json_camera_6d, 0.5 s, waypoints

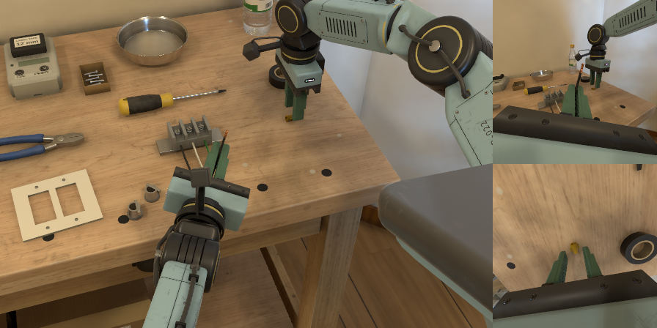R 90 -107 1216, -1 70 71, -29 -69 67, 30. L -41 -18 985, 16 -70 69, 95 29 8, 3. Camera 813, 2 -71 -71
{"right": {"position": [0.090, -0.107, 1.216], "rotation": [-0.956, 0.202, -0.214, -0.293, -0.686, 0.666], "gripper": 0.030}, "left": {"position": [-0.041, -0.018, 0.985], "rotation": [0.260, -0.648, -0.716, 0.953, 0.293, 0.081], "gripper": 0.003}}

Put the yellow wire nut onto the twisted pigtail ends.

{"right": {"position": [0.089, -0.091, 1.232], "rotation": [-0.946, 0.223, -0.237, -0.325, -0.678, 0.659], "gripper": 0.030}, "left": {"position": [-0.041, -0.018, 0.985], "rotation": [0.262, -0.646, -0.717, 0.952, 0.294, 0.082], "gripper": 0.000}}
